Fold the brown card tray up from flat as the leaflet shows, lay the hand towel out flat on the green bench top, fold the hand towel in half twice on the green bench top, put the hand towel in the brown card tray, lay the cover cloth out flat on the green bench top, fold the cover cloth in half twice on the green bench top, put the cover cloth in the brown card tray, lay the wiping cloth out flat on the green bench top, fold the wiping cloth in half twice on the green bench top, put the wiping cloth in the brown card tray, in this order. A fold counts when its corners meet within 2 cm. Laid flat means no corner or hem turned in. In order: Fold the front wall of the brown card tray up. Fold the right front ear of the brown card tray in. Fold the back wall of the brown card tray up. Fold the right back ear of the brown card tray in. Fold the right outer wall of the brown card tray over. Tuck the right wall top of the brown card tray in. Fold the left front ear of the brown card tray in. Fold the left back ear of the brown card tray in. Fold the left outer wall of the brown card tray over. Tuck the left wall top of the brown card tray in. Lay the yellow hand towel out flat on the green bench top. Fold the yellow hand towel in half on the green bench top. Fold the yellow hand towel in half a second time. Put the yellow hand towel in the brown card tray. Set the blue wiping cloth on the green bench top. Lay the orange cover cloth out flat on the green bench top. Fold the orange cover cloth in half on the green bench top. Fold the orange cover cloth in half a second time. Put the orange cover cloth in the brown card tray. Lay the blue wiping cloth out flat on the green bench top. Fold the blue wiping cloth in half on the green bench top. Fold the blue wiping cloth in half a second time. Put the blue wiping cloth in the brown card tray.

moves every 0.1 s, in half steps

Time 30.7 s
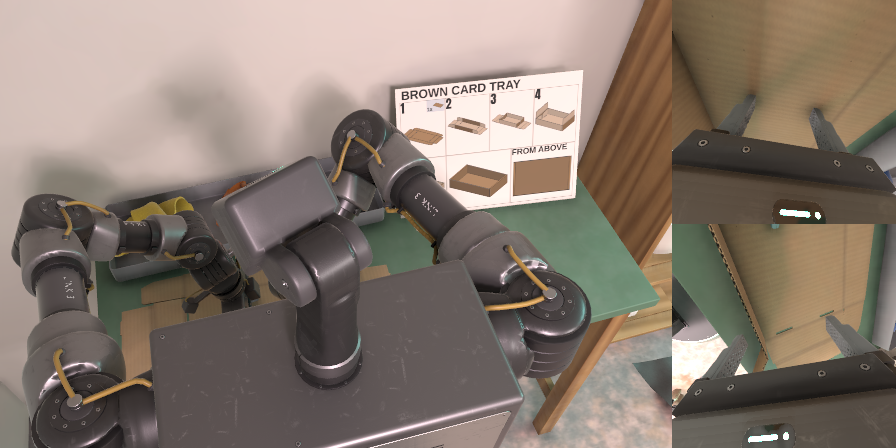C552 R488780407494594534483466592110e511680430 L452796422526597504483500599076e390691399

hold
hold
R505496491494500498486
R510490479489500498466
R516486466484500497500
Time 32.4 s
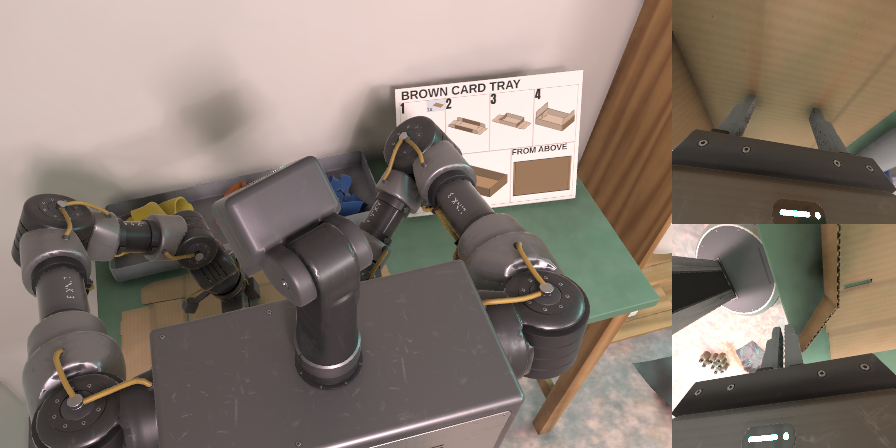C552 R508788387500600500481500598004e533692437 L452796422526597504483500599076e390691399

R515510532500500500506
R522502535
R524500537500500500520
R518500537
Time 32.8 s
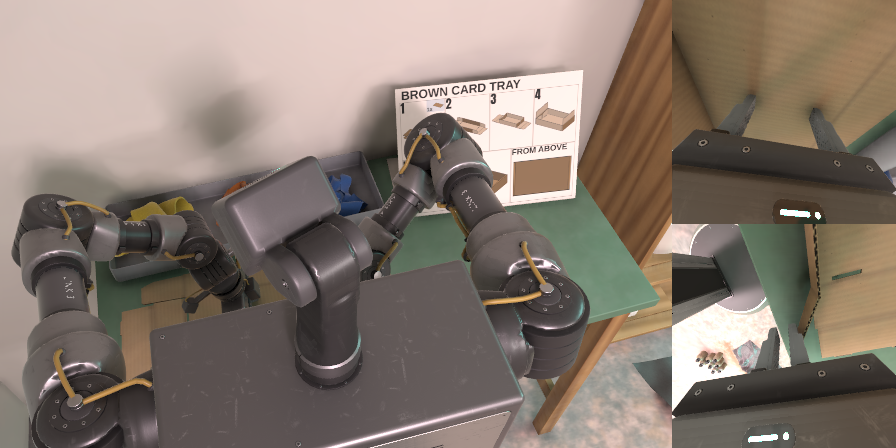C552 R512789393500600500481500598021e541691439 L452796422526597504483500599076e390691399

R510500538500500500524
R502500531
R497500524500500500521
R491500519
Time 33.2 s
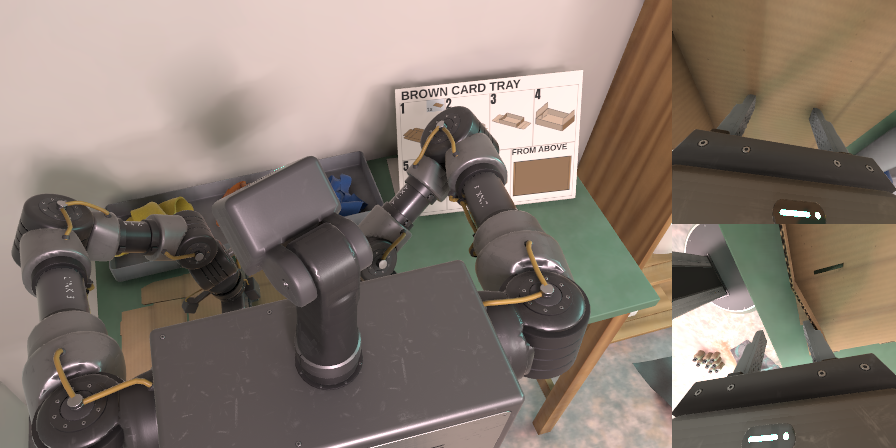C552 R513789398500600500481500598052e547689440 L452796422526597504483500599076e390691399

R486502519500502500511
R477502520
R470502522500500500505
R462500520e472488499
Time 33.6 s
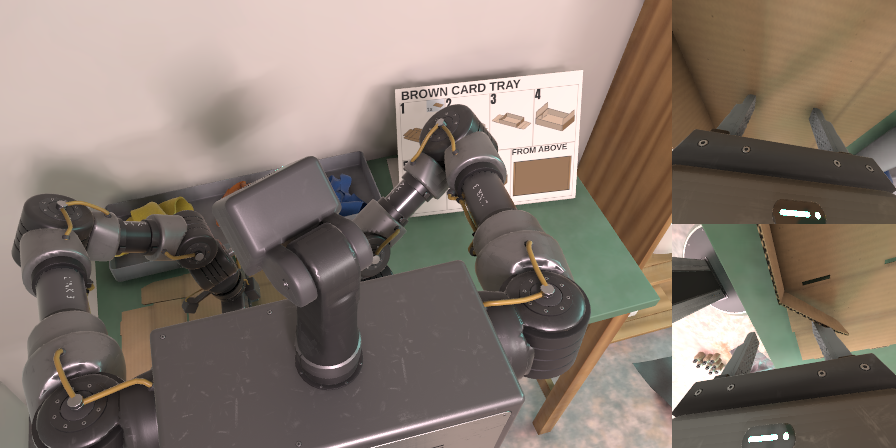C552 R509789402500600500482500598075e546688440 L452796422526597504483500599076e390691399

R455500519500500500497
R450500515
R450500512500500500487
R452500506
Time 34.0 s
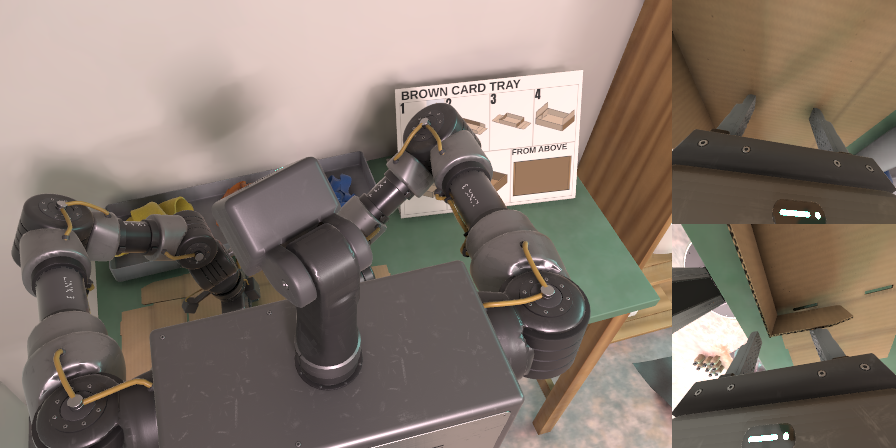C552 R500789405500600500482500598062e539687439 L452796422526597504483500599076e390691399

R452502501500500500486
R453502496
R460502491500500500488
R468500488
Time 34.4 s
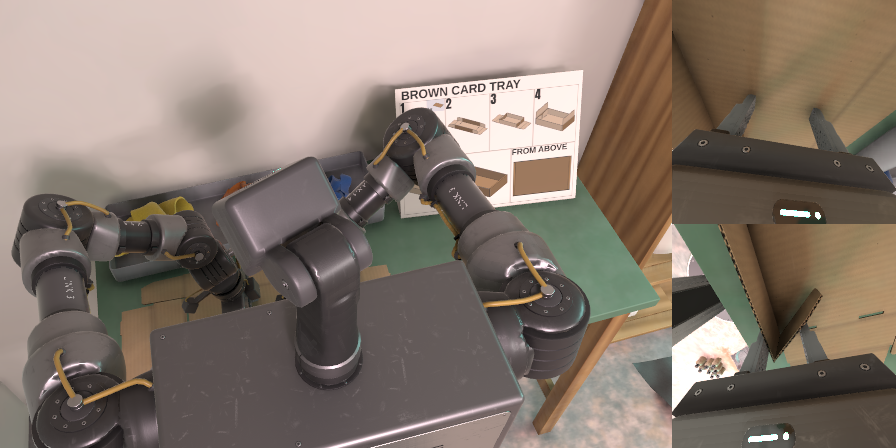C552 R491789404500600500482500598036e530687437 L452796422526597504483500599076e390691399

R473500485499500502488
R481502486
R482502487500500500488
R489502488
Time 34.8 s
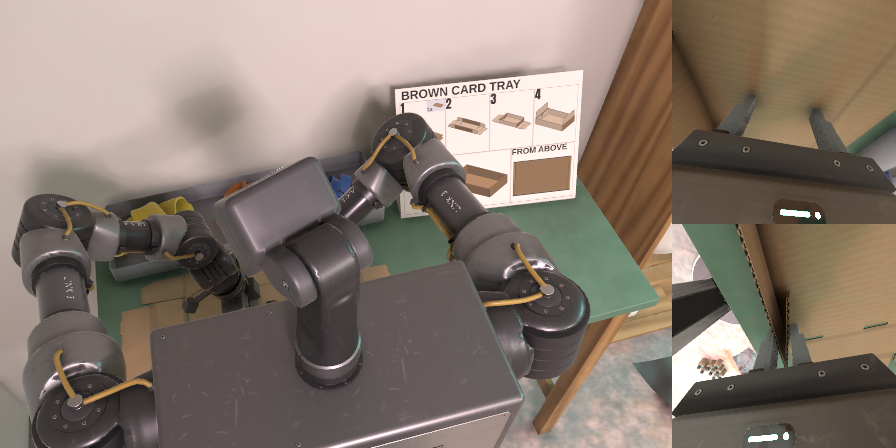C552 R487789400500600500482500598012e526688436 L452796422526597504483500599076e390691399

R494502489
R497502492
hold
R495502496497498500493
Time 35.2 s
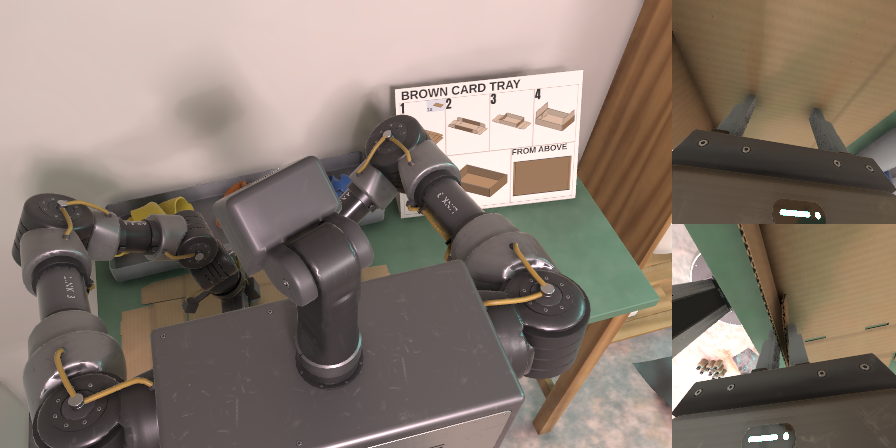C552 R487789400500600501482499598013e524688435 L452796422525597504483500599076e390691399

hold
hold
hold
hold
R498502493494498500504
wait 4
